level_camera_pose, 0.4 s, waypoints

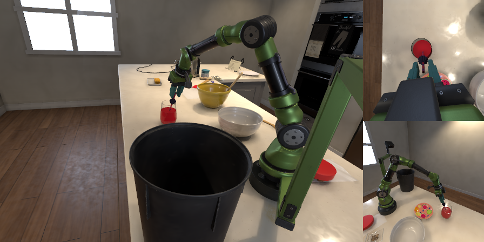R -13 310 914, -21 91 36, 86 0 51, 26. Camera 497, 3 44 90, 100 -6 0
R497578478479591536586500551026

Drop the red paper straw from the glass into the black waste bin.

R496580479479591536586500551026
